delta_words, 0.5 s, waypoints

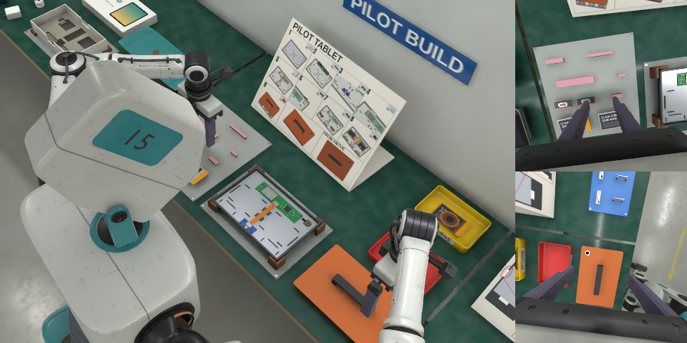R 311 1147 540, 0 100 0, -73 0 -69, 128. L -119 1241 1046, 1 100 0, 69 -1 -73, 55. Base. Camera 1313, 2 80 60, 100 -3 0

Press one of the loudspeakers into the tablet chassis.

R down 1 tipaway 0 L left 34 down 35 away 31 tipaway 0 B500500500
